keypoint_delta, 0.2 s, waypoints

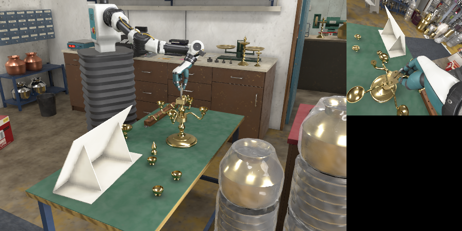R 42 435 1502, 7 98 -17, -94 1 -33, 3, tips 18 40 124, 23 64 128, 4 51 124, -10 38 59, -21 38 54. Base. Camera 740, 0 37 93, 100 1 0

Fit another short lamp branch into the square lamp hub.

R500500500496500498504499501t501510497i499493499m501497498r500500500l501501501 B500500500
